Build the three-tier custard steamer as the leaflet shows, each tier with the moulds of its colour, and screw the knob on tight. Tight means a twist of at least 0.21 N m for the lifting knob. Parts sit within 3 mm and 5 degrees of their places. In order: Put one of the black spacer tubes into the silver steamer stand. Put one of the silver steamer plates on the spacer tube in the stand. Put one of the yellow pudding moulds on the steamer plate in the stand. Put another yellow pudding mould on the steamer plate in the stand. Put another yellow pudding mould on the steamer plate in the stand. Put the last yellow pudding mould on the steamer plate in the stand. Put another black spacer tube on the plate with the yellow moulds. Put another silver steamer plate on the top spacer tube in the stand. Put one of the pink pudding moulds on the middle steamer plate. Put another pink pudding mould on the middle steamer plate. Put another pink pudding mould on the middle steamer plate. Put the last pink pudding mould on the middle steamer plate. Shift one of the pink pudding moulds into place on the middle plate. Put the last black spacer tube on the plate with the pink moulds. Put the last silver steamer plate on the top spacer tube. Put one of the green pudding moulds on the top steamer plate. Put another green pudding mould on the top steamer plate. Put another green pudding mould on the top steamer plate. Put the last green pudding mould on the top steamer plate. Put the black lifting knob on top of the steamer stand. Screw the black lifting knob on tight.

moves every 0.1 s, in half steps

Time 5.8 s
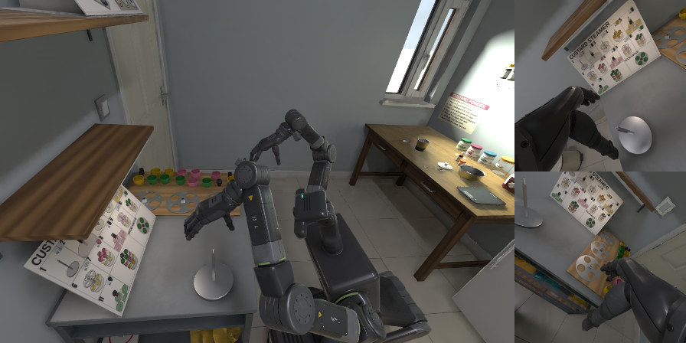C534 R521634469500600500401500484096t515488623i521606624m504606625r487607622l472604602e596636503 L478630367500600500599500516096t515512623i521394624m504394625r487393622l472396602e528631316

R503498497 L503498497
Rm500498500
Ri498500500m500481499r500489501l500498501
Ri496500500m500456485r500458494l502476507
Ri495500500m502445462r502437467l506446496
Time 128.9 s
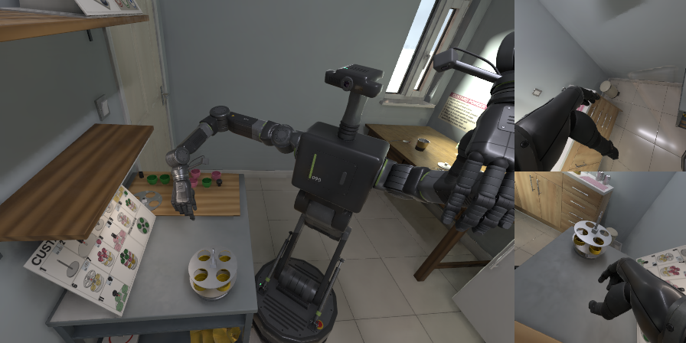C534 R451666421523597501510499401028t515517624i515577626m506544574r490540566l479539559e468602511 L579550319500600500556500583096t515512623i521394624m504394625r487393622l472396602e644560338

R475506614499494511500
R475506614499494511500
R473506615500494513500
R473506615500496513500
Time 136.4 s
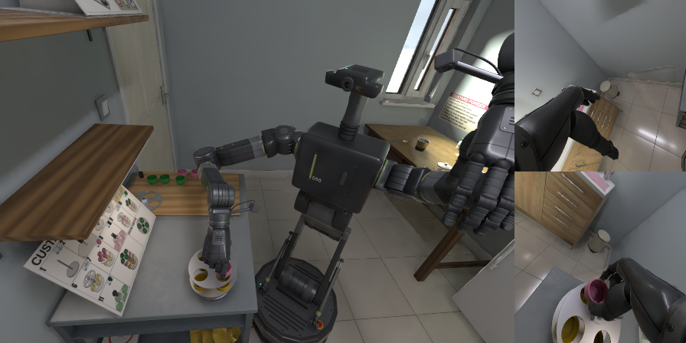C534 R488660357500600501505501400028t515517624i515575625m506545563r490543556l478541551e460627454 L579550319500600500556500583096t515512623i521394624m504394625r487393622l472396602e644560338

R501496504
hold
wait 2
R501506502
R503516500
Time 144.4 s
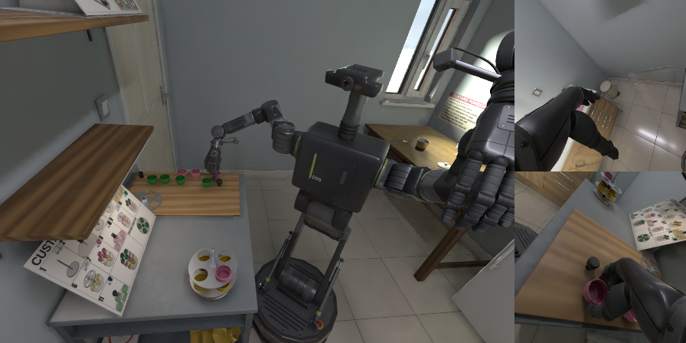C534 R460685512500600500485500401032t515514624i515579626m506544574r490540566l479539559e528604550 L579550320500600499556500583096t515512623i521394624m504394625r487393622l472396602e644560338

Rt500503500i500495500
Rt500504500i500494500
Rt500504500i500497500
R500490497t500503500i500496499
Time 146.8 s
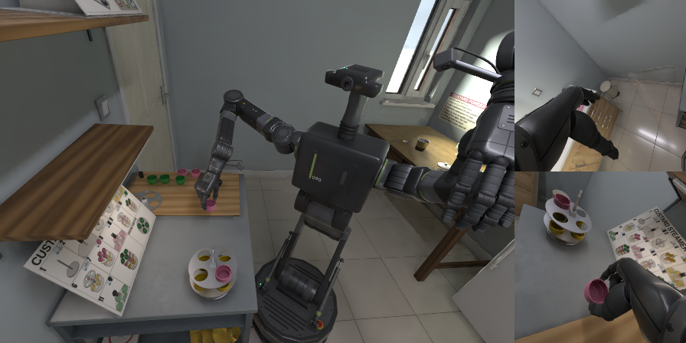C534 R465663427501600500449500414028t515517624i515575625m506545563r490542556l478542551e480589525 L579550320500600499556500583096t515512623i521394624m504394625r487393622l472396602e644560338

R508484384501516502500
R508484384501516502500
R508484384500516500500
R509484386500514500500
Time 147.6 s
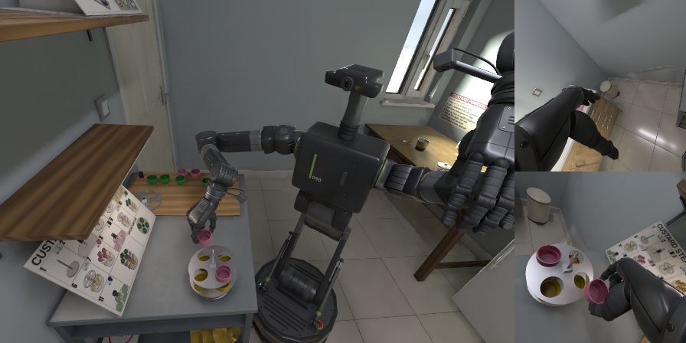C534 R468658384501600500434501425028t515517624i515575625m506545563r490542556l478542551e458620477 L579550319500600500556500583096t515512623i521394624m504394625r487393622l472396602e644560338

R507502427498506501500
R504510461
R503514487
R501510502
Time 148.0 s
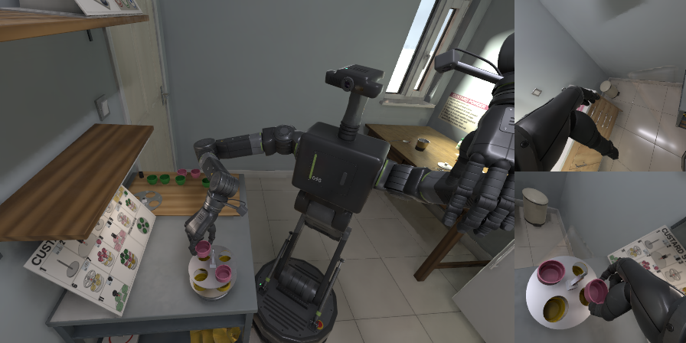C534 R469660374500600500432500427028t515517624i515575625m506545563r490542556l478542551e458623466 L579550319500600500556500583096t515512623i521394624m504394625r487393622l472396602e644560338

hold
hold
hold
hold
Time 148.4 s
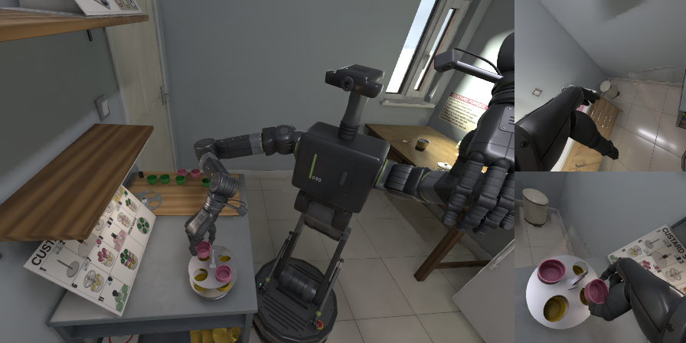C534 R469660374500600500432500426028t515517624i515575625m506545563r490542556l478542551e458624466 L579550319500600500556500583096t515512623i521394624m504394625r487393622l472396602e644560338

hold
R503498503
R502498506
hold
hold
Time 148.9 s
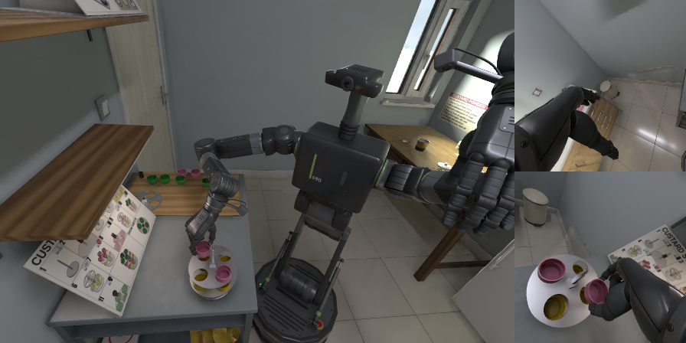C534 R469660374500600500432500426028t515517624i515575625m506545563r490542556l478542551e458624466 L579550319500600500556500583096t515512623i521394624m504394625r487393622l472396602e644560338

hold
R503506500
R503514500
R503524500
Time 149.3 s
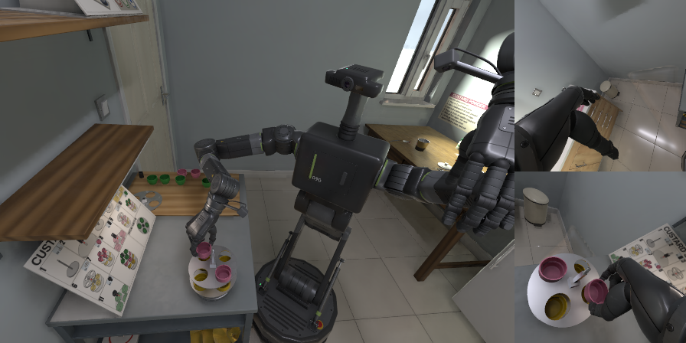C534 R469662374500600500432500426028t515517624i515575625m506545563r490542556l478542551e458624466 L579550319500600500556500583096t515512623i521394624m504394625r487393622l472396602e644560338

R502526499
R502524499
R503514500t501508499i501492499
R501506502t500503500i500497500
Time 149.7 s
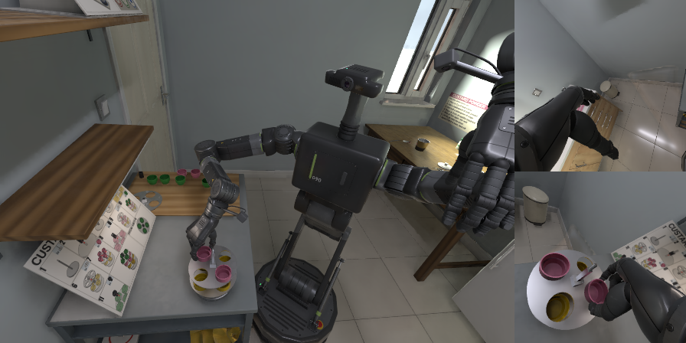C534 R470667374500600500432500426028t515516624i515575625m506545563r490542556l478542551e459626467 L579550319500600500556500583096t515512623i521394624m504394625r487393622l472396602e644560338

Rt500499500i500501500
Rt500499500i500501500
Rt500498500i500502500
Rt500498500i500502500
Rt500495500i500506500m500500502r500499501l500499501
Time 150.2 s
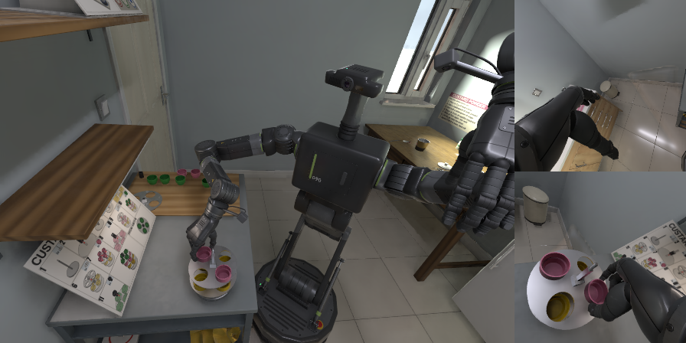C534 R470667374500600500432500426032t515514624i515577625m506545563r490542556l478542551e459627467 L579550319500600500556500583096t515512623i521394624m504394625r487393622l472396602e644560338

Rt500495500i500507500m500499506r500497503l500498504
Rm500500506r500498506l500499503
Rm500500506l501498503
Rm500500505r500500503l501499504
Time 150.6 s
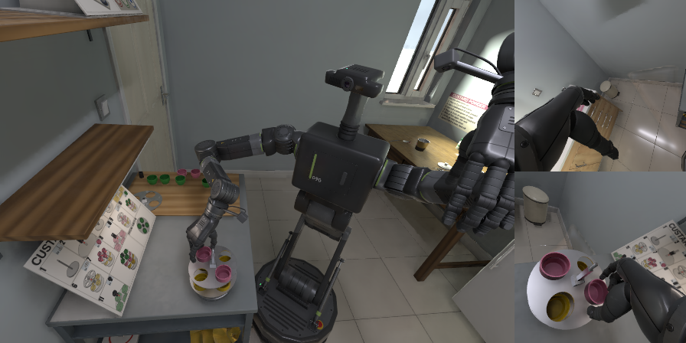C534 R470667374500600500432500426039t515509624i515584625m506544569r490540561l478540555e459627467 L579550319500600500556500583096t515512623i521394624m504394625r487393622l472396602e644560338

Rm500499504r500500502
Rm500499503r500500502l500501503
Rr500500502l500500502
Rm500500501r500500502
Rr500500502
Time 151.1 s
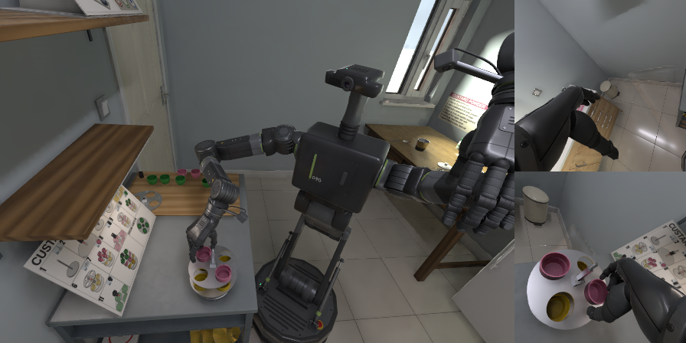C534 R470667374500600500432500426039t515509624i515584625m506543574r490540565l478539559e459627467 L579550319500600500556500583096t515512623i521394624m504394625r487393622l472396602e644560338

R501490502
R501474502
R494464518501504502500
R483464545503510500500e492470535
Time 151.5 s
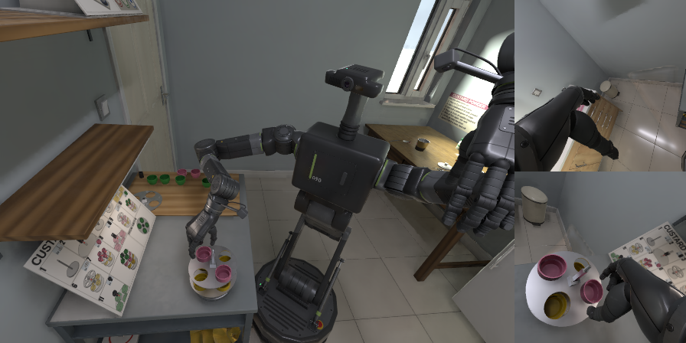C534 R469662376500600500431500428039t515509624i515584625m506543574r490540566l478539559e458625467 L579550319500600500556500583096t515512623i521394624m504394625r487393622l472396602e644560338

R471476575506514501500
R462492599506518501500
R458502610507524502500
R457506611508526501500
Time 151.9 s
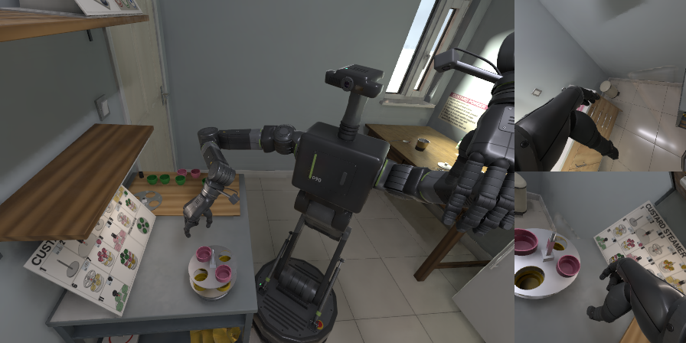C534 R461661396499600504421502438039t515509624i515584625m506543574r490540566l478539559e458619483 L579550319500600500556500583096t515512623i521394624m504394625r487393622l472396602e644560338

R457506608508526501500
R457508608510528502500
R457508608510530502500
R457508608511532501500
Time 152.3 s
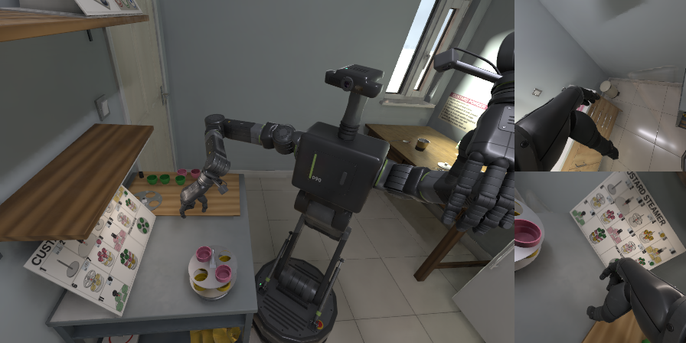C534 R453663415500600509412504453039t515509624i515584625m506543574r490540566l478539559e463610501 L579550319500600500556500583096t515512623i521394624m504394625r487393622l472396602e644560338

R457508608511532501500
R457508608511532501500
R457508608510534502500
R456506607511534504500
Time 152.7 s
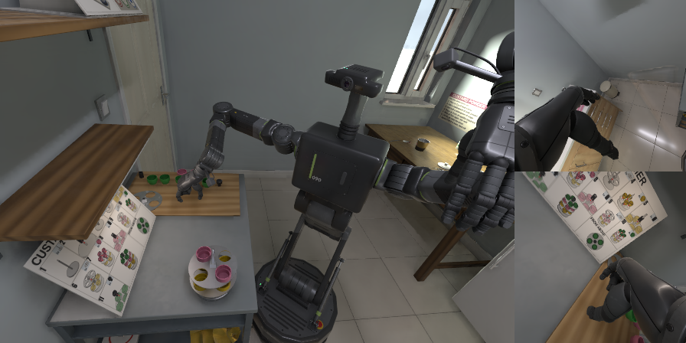C534 R443665440502599517403506477039t515509624i515584625m506543574r490540566l478539559e469600514 L579550319500600500556500583096t515512623i521394624m504394625r487393622l472396602e644560338

R455508609513534503500
R456508607511534501500e533468537
R456508607510534502500
R456506607510532502500
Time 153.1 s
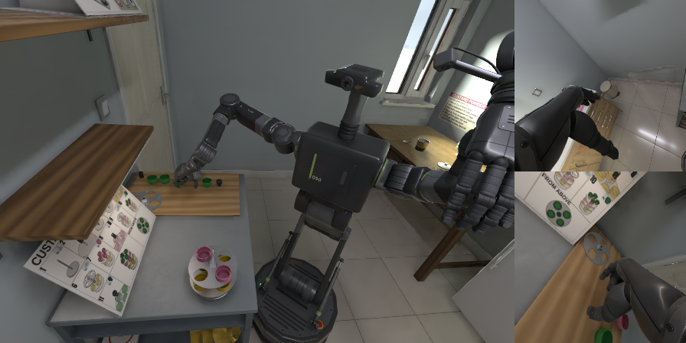C534 R435667459505597522400506498039t515509624i515584625m506543574r490540566l478539559e477593522 L579550319500600500556500583096t515512623i521394624m504394625r487393622l472396602e644560338

R457506608513530503500
R456506607510530502500
R456508607510530502500
R457508608510528502500
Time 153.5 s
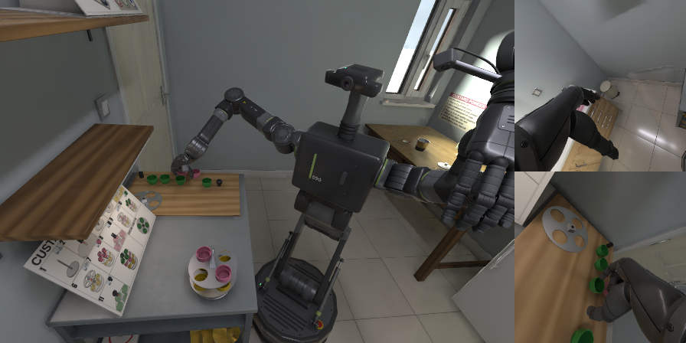C534 R425669484510596528403504522039t515509624i515584625m506543574r490540566l478539559e482587526 L579550319500600500556500583096t515512623i521394624m504394625r487393622l472396602e644560338

R457506608510526502500
R456506607507524502500e513494510
R458508600507520502500
R465512589507516502500
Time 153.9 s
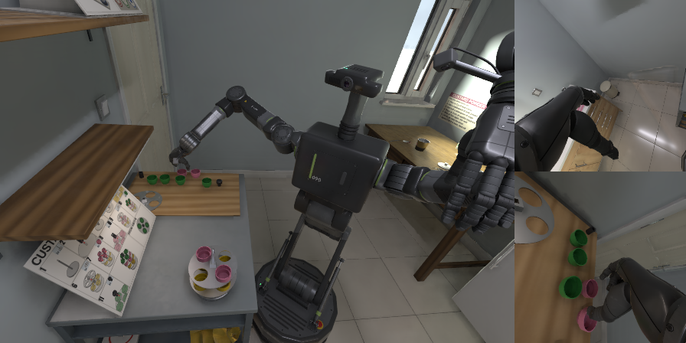C534 R416671506514594531407501537039t515509624i515584625m506543574r490540566l478539559e484585528 L579550320500600500556500583096t515512623i521394624m504394625r487393622l472396602e644560338

R476514562504512502500
R487518531
R496516508
hold
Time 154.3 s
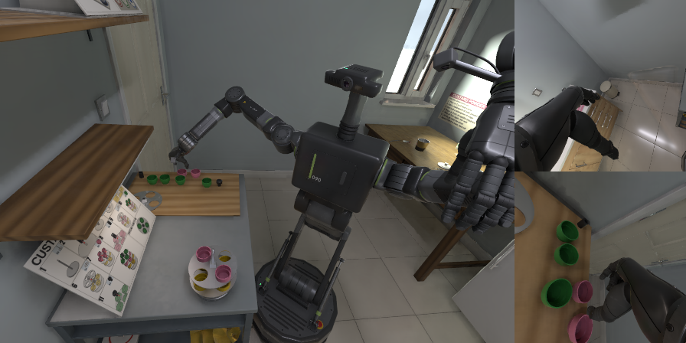C534 R414675512515594531409501541039t515509624i515584625m506543574r490540566l478539559e483586527 L579550320500600500556500583096t515512623i521394624m504394625r487393622l472396602e644560338

hold
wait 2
R502498496
R499498493
hold
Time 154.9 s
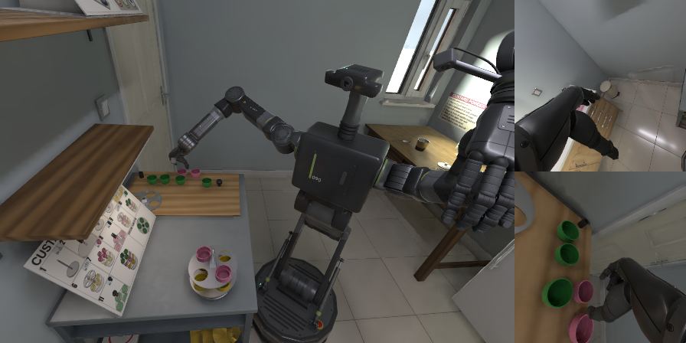C534 R414675512514594531409500541039t515509624i515584625m506543574r490540566l478539559e483586527 L579550320500600500556500583096t515512623i521394624m504394625r487393622l472396602e644560338

hold
hold
R503508497
R503522497503498500500
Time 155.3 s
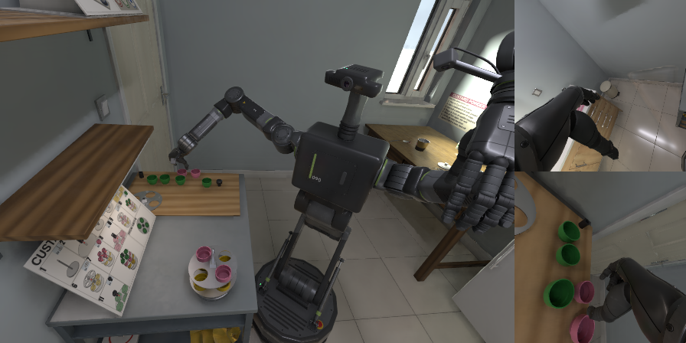C534 R414676512514594531409500541039t515509624i515584625m506543574r490540566l478539559e483586527 L579550320500600500556500583096t515512623i521394624m504394625r487393622l472396602e644560338

R503538497
R500544497t500503500i500497500
R500536500t500505500i500495500
R500522497
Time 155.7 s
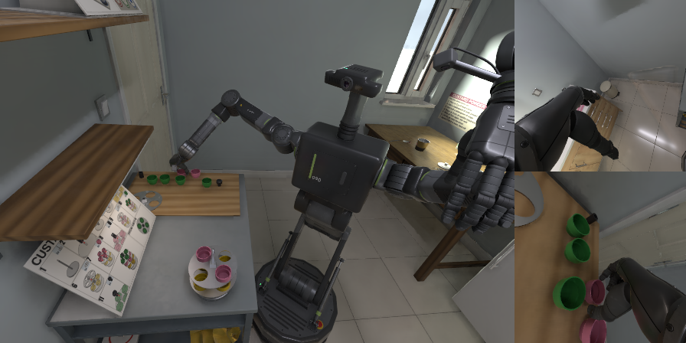C534 R414683512514594532408500540036t515511624i515582625m506543574r490540566l478539559e480589525 L579550319500600500556500583096t515512623i521394624m504394625r487393622l472396602e644560338

Rt500504500i500495500
Rt500503500i500495500
Rt500503500i500495500
Rt500504500i500495500
Rt500501500i500498500
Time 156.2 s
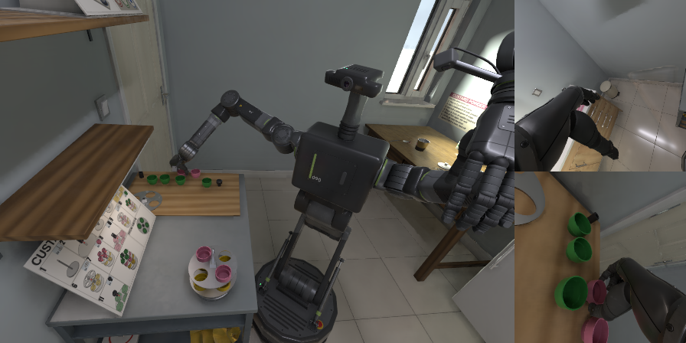C534 R414684511514594532408500540029t515515624i515576625m506543574r490540566l478539559e479590524 L579550319500600500556500583096t515512623i521394624m504394625r487393622l472396602e644560338

R500490500t501506499i501494499m500500498r500501499l501500499
R498476504t501510498i501490498m500500497r500500497l501500497
R500450500t501510499m500500497
R504424489t501511499i501490499m500500497r500500497
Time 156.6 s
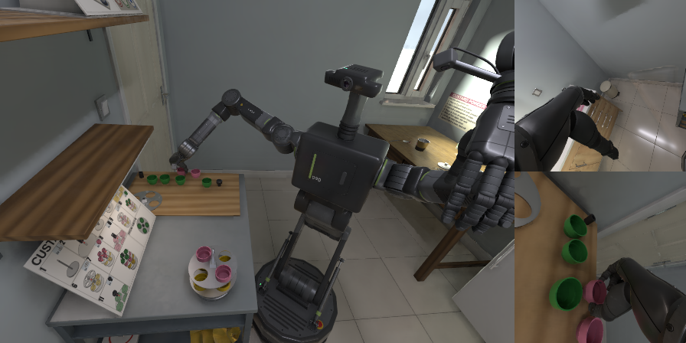C534 R413680512514594532408500540028t515516624i515574625m506543571r490540563l479539557e481588525 L579550319500600500556500583096t515512623i521394624m504394625r487393622l472396602e644560338

R511418460m500500497r500500497l501501497
R521436425m500500497
R531460396m500500497r500500497
R535474385i501489498m500500497r500501497l500500498
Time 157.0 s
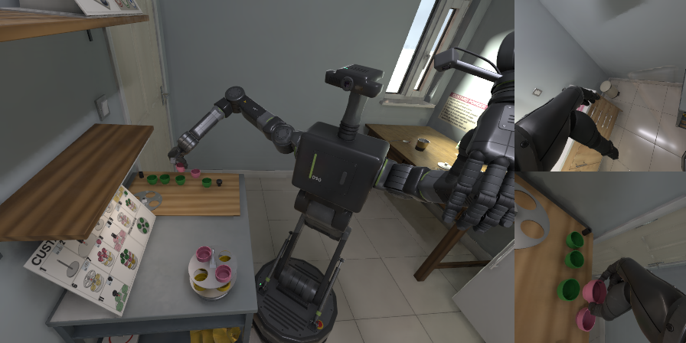C534 R417667500514594532408500540027t515517624i515575626m506543568r490540560l479540554e482586526 L579550320500600499556500583096t515512623i521394624m504394625r487393622l472396602e644560338

R537478384
R537480384499500498500m500500497r500501498l500500498
R538482386
R539484384
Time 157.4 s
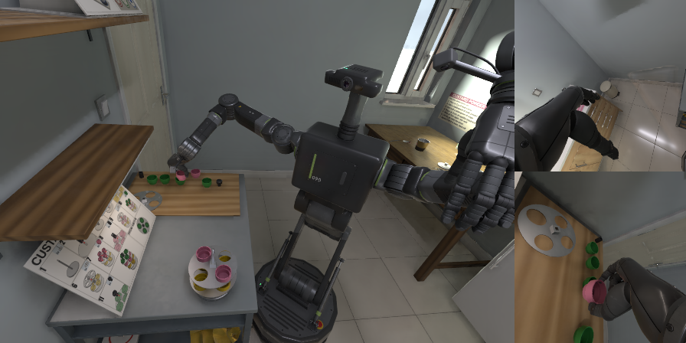C534 R424663477514594532408500540027t515516624i515574625m506544564r490541558l479540552e474594519 L579550319500600500556500583096t515512623i521394624m504394625r487393622l472396602e644560338

R539486384500500500500i501490498m500501498r499501499l500501499
R541486383
R537488400
R528492427t500511499m500501500r500501499l500501500
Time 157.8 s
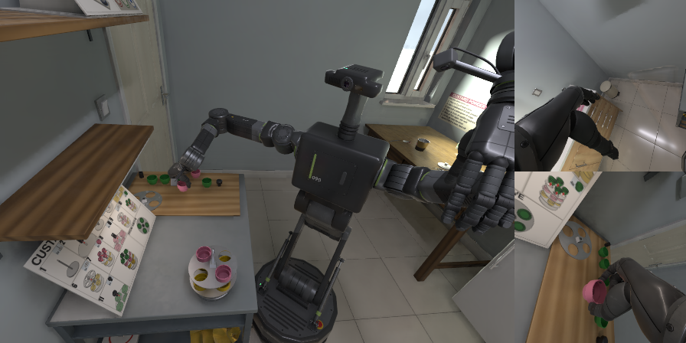C534 R431661457514594531408500540028t515516624i515574625m506544563r490542557l479541551e465607506 L579550319500600500556500583096t515512623i521394624m504394625r487393622l472396602e644560338

R519496451e480514460
R517496458e481492461
R517492458e481478461
R519494451e480476454
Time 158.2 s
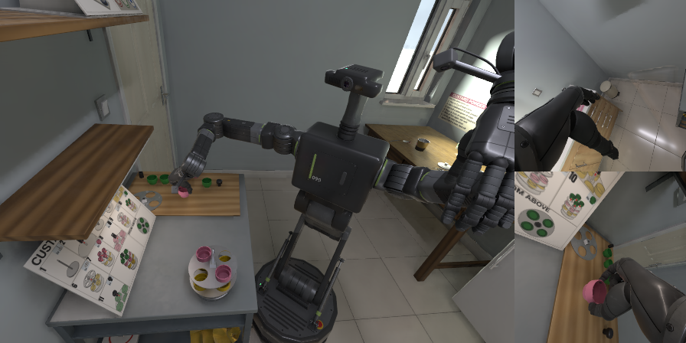C534 R436660445514594532408500540028t515516625i515574625m506545563r490543556l478541551e461607498 L579550319500600500556500583096t515512623i521394624m504394625r487393622l472396602e644560338

R525490427499498498500e475466429
R533488402e474462405
R540484389e477462384
R542486385e484466381
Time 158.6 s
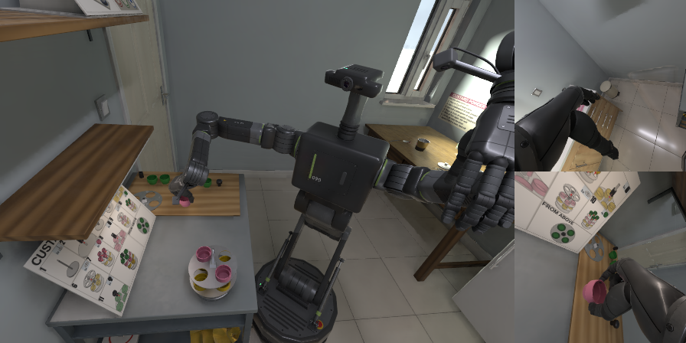C534 R440659431514594531408501539028t515516625i515574625m506545563r490543556l478541551e456600480 L579550319500600499556500583096t515512623i521394624m504394625r487393622l472396602e644560338

R542486385e493468379
R542488388498500501500e506462378 Le500500500
R544488386e517450377
R543488389e530442376
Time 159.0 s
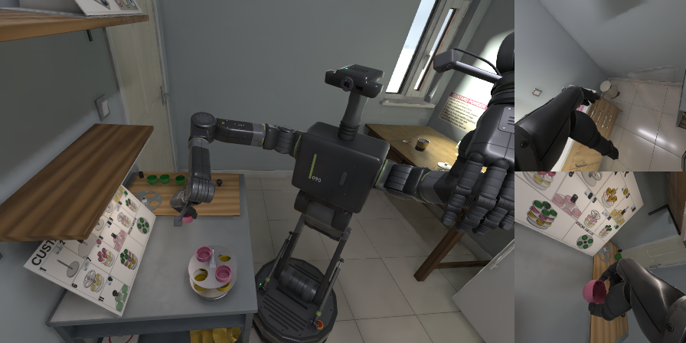C534 R450657404514594531408500539028t515516625i515574625m506545563r490543556l478541551e457593455 L578550319500600500556500583096t515512623i521394624m504394625r487393622l472396602e644560338

R540486389e541446380
R540484389e547468384
R542484388e552486390
R543488389e560492391
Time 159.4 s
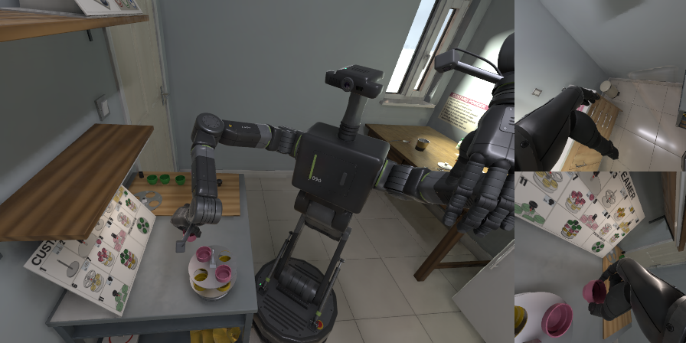C534 R458654382514594531408500539028t515516625i515574625m506545563r490543556l478541551e466585431 L579550319500600500556500583096t515512623i521394624m504394625r487393622l472396602e644560338

R542492390e567500398
R543496395e571514400
R544516415
R538534443
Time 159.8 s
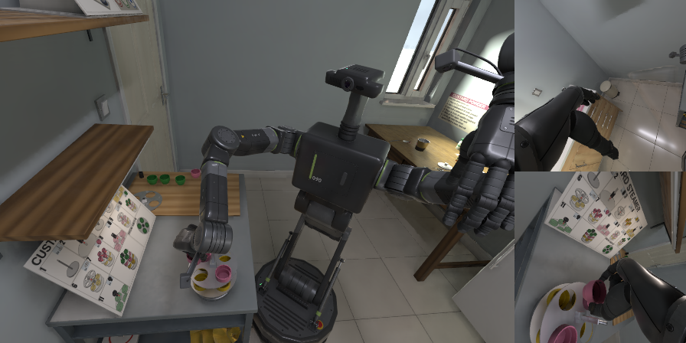C534 R466654361514594532408500540028t515516625i515574625m506545563r490543556l478541551e480587412 L579550319500600500556500583096t515512623i521394624m504394625r487393622l472396602e644560338

R525536471
R515524490
R506510501
hold
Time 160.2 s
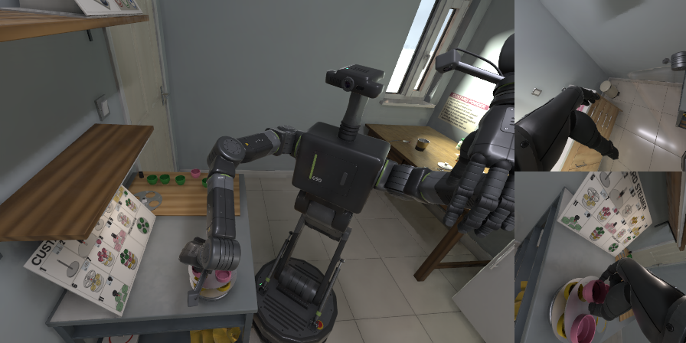C534 R470660356513594531408500539028t515516625i515574625m506545563r490543556l478541551e484592407 L579550319500600500556500583096t515512623i521394624m504394625r487393622l472396602e644560338

hold
hold
hold
hold
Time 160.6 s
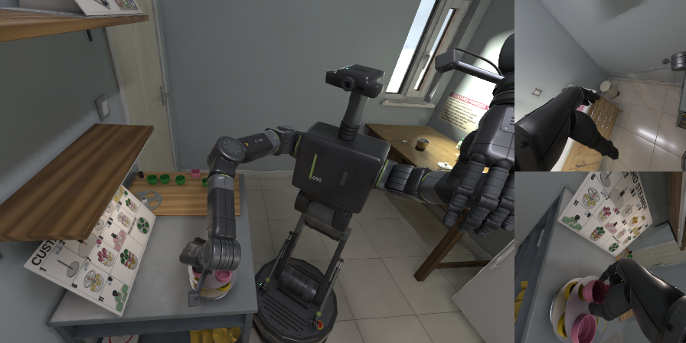C534 R470660356513594531408500539028t515516625i515574625m506545563r490543556l478541551e484592407 L579550319500600500556500583096t515512623i521394624m504394625r487393622l472396602e644560338

R499498506
R498498507
R498498507
hold
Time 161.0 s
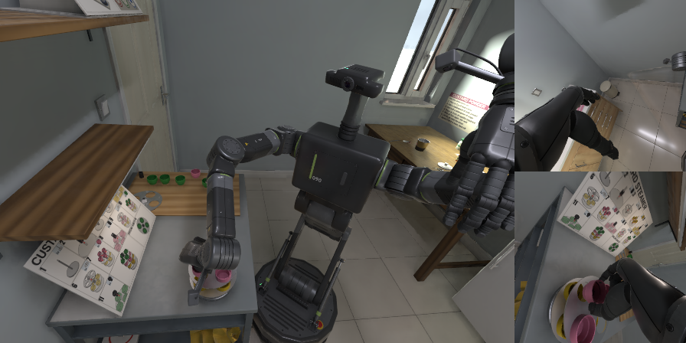C534 R470660357513594531408500539028t515516625i515574625m506545563r490543556l478541551e483592408 L579550319500600500556500583096t515512623i521394624m504394625r487393622l472396602e644560338

hold
R500506503
R498516501
R498524501
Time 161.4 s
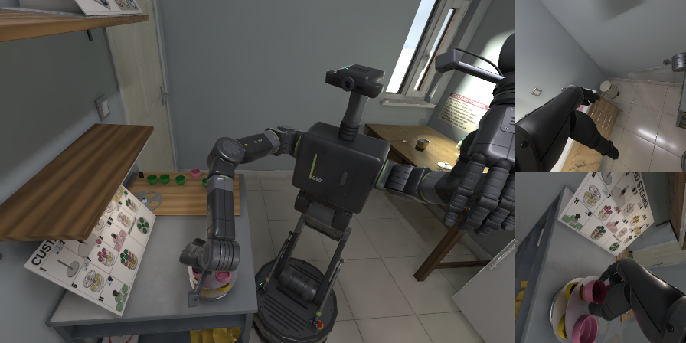C534 R470662357514594531408500539028t515516625i515574625m506545563r490543556l478541551e483593408 L579550319500600500556500583096t515512623i521394624m504394625r487393622l472396602e644560338

R498526501
R500522503
R500516503t501508499i501493499
Rt500503500i500498500
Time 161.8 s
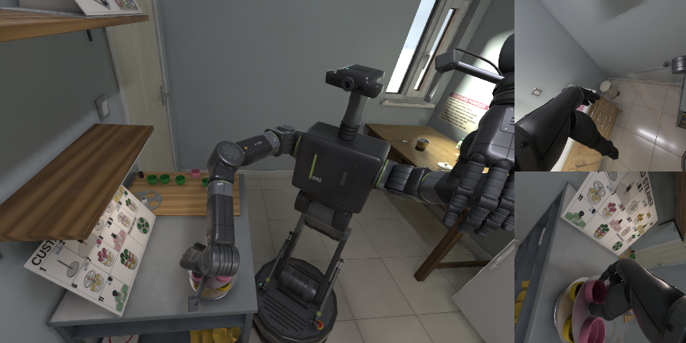C534 R470667357513594531408500539029t515516625i515575625m506545563r490543556l478541551e483596407 L579550319500600500556500583096t515512623i521394624m504394625r487393622l472396602e644560338

Rt500499500i500501500
R500498503t500498500i500501500
Rt500498500i500502500
Rt500498500i500502500
Rt500495500i500506500m500499502r500499501l500499501
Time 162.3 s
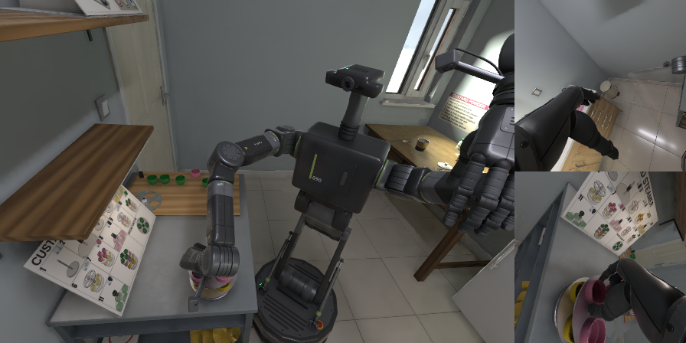C534 R470667357513594531408500539032t515514625i515577625m506545563r490543556l478541551e483596407 L579550319500600500556500583096t515512623i521394624m504394625r487393622l472396602e644560338

Rt500495500i500507500m500499505r500499504l500499504
Rm500500506l500499503
Rm500500506r500499507l501499506
Rm500500506
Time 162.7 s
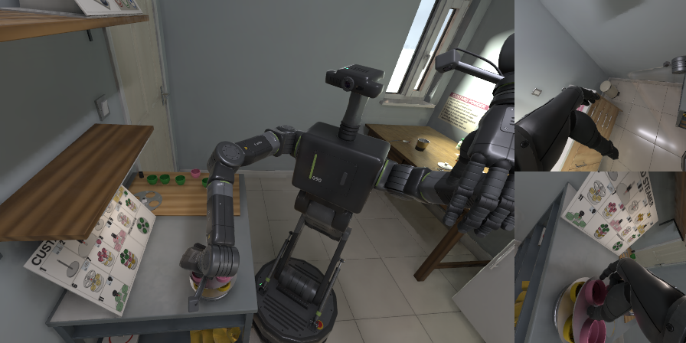C534 R470667357513594531408500539040t514509625i515584625m506545569r490541561l478540555e483596407 L579550319500600500556500583096t515512623i521394624m504394625r487393622l472396602e644560338

Rm500499505r500499505l501499504
Rr500500502
hold
hold
R500484503
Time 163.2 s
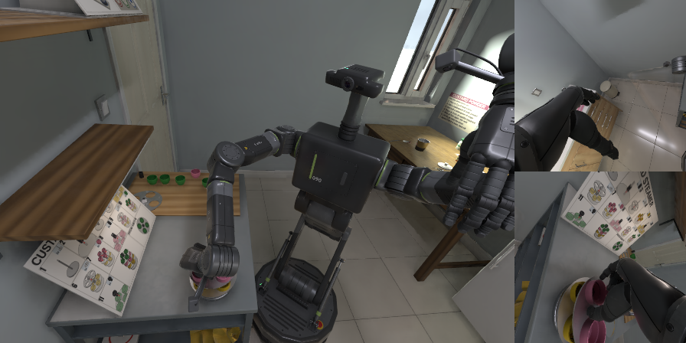C534 R470667357513594531408500539040t515509625i515584625m506544574r490540566l479539559e483596407 L579550319500600500556500583096t515512623i521394624m504394625r487393622l472396602e644560338

R498470507t500501500
R486458527498500501500e479464525 Le500502500
R471462553e461458547
R454474579497502503500
